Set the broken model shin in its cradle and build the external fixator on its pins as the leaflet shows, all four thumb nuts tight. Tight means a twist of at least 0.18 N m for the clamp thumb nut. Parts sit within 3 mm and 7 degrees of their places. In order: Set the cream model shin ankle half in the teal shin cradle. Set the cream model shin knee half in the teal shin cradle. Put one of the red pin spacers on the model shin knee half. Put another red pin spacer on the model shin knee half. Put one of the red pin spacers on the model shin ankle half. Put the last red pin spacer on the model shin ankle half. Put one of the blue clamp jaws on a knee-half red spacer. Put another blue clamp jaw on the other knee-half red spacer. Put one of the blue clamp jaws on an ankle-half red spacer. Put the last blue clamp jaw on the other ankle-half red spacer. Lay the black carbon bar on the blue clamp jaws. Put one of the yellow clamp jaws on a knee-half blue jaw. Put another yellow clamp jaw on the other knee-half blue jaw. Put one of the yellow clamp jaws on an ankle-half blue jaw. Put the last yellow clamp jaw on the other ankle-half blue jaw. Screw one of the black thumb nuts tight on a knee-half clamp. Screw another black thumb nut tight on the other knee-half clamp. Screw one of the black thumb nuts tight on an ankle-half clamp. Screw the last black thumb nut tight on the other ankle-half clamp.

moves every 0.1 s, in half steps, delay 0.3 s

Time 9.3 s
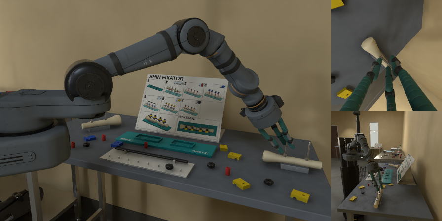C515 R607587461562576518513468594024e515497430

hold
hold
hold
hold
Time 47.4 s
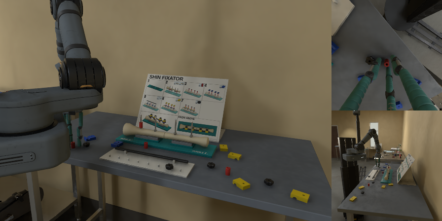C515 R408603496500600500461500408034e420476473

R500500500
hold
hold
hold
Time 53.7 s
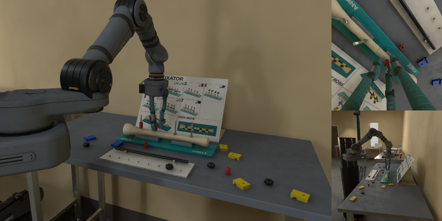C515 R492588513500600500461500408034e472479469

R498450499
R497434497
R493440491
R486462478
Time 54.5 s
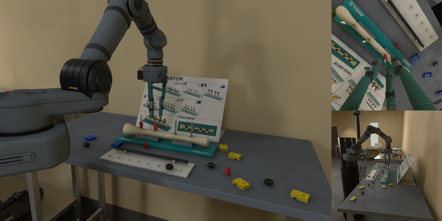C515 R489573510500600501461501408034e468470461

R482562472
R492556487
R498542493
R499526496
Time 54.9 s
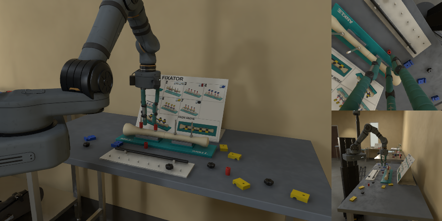C515 R483582499500600500460500408034e467470458

R498512499
hold
hold
hold
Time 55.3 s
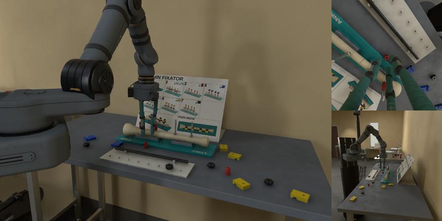C515 R482590498500600500460500408034e468472461

R499518502
R499536504500498500500
R499546504
R499542502
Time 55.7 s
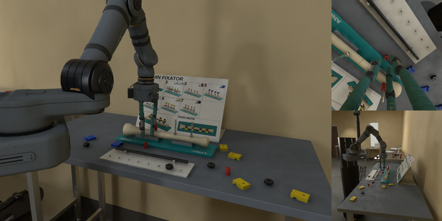C515 R482591498500600500460500408034e468473462

R500530500
R500518500
hold
hold
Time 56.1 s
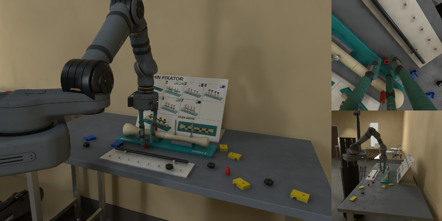C515 R482600499500600500461500408034e470478467

hold
R501500498500500500474
hold
hold
hold
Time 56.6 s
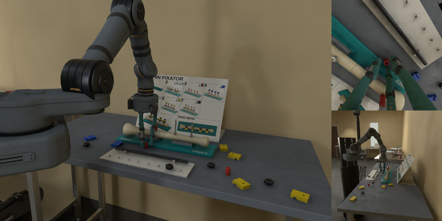C515 R482601499500600500461500408034e470479467

hold
hold
hold
hold
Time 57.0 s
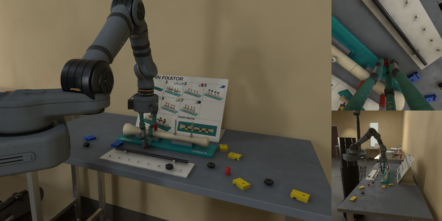C515 R482601498500600500461500408015e470479467

hold
hold
R500482500
R502458501
R506430502
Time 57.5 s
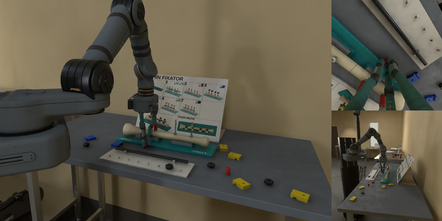C515 R482601499500600500461500408014e470479467

R510412501
R526406505
R543408509
R566424513
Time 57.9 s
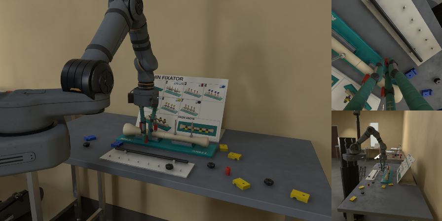C515 R483587499500600501461501408014e468471460

R581442516
R589464519
R588480521
R572494517
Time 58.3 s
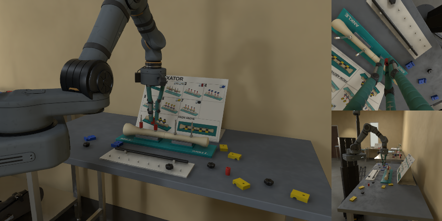C515 R493571501500600500461500408014e472469455

R550502509501502498500
R526508505
R508510503
R500508500
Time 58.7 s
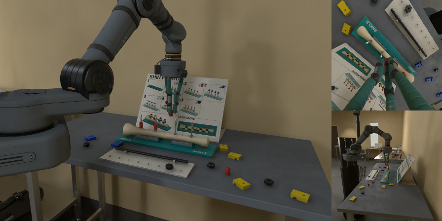C515 R510568504499600500461499408014e479475459

R500504500
hold
hold
R502504501
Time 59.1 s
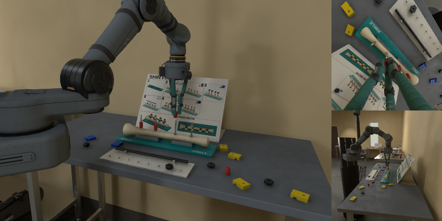C515 R512569505500600500461500408014e480475459

R502508501
R502510501
R500510500
R500510500
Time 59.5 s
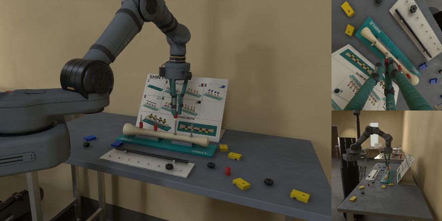C515 R512570505500600500461500408014e480476460

R500510500
R500512500
R500516500
R500518500
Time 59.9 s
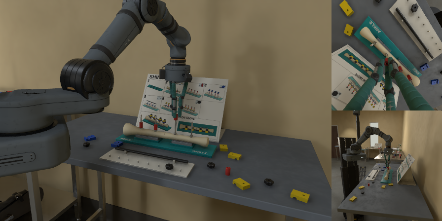C515 R512572505500600500461500408014e481477460

R498520499
R498528499
R500536500
R500540500
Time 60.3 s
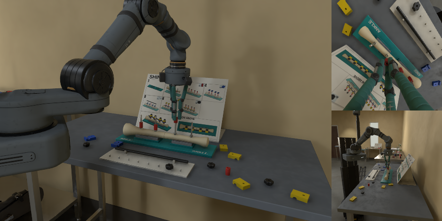C515 R512576505500600500461500408014e482478461

R500536500
R500524500
R500512500
hold
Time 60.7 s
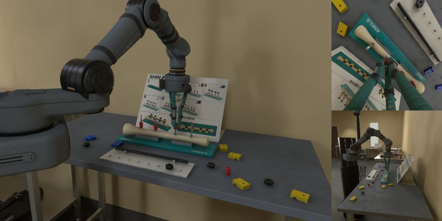C515 R512584505500600500461500408014e483481463

hold
R500502500499500502520
hold
hold
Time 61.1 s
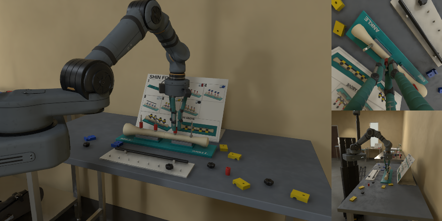C515 R512586505500600500461500408014e483482463

hold
hold
hold
R500490500
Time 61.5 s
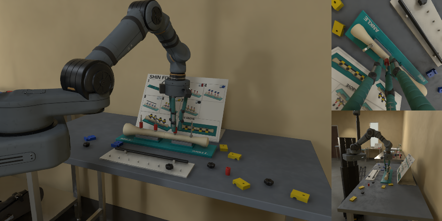C515 R512586505499600500461500408032e484482463

R500472500
R501452498
R501438498
R509440486
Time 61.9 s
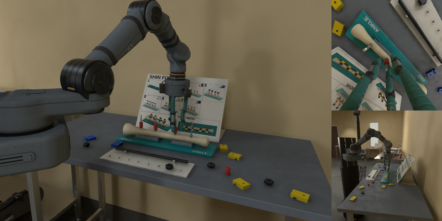C515 R512583505499600500461500408035e483481463

R523454470
R540474446
R553488428
R562498416
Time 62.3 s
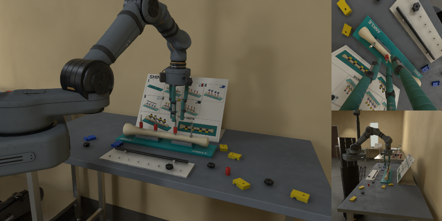C515 R514572503499600500461500408035e482476458

R562502414
R562506416
R559510417
R560514415499500497500
